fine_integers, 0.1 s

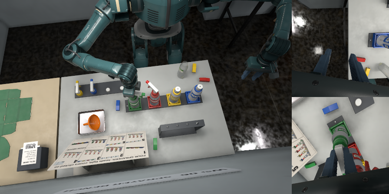R 426 -207 221, -1 0 -100, -96 27 0, 15. L 434 375 254, 14 -4 -99, -26 -97 0, 40. Base. Camera 749 -167 1021, -34 3 -94, 13 99 -1
42649,-20676,22143,19007,-24942,-27,1486,43402,37458,25404,30898,-4017,2188,4028,0,0,0

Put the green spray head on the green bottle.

42649,-20676,22142,19048,-24913,-28,857,43424,37446,25399,30900,-4017,2183,4028,-17,-27,-1
